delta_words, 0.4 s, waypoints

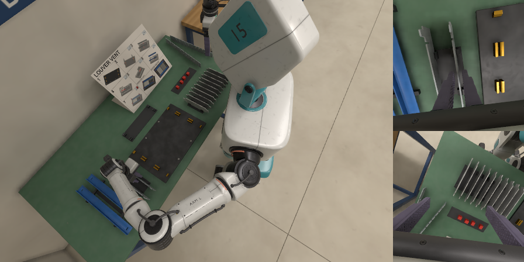R 24 687 785, 0 100 0, -25 0 -97, 128. L -366 896 123, 0 100 0, 54 0 84, 18. Base. Camera 929, -7 92 38, 100 7 0

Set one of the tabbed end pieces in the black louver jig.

L right 0 tipaway 0 close 18 B500500500
